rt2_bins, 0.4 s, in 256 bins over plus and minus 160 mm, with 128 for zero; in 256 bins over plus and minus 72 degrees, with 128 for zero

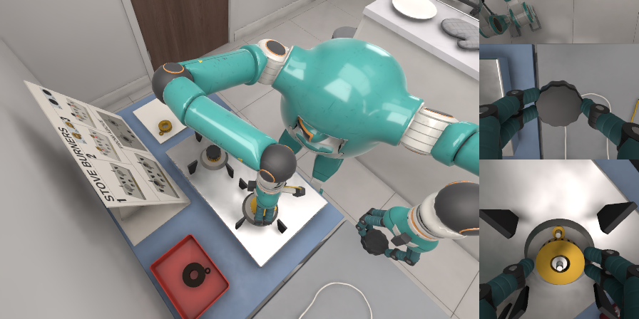R 447 -36 85, 0 0 -100, 88 47 0, 58, tips 0 -38 145, 12 37 146, -12 38 147. L 406 228 166, 0 0 -100, 35 94 0, 45, tips 0 33 146, 12 -29 146, -12 -30 146. Base. Camera 674 5 721, -43 -23 -88, -54 84 4

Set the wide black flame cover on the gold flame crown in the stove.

0 127 122 182 128 128 128 109 128 126 128 128 130 128 128 129 128 129 116 127 128 128 128 193 128 128 128 128 128 128 128 128 128 128 128 128
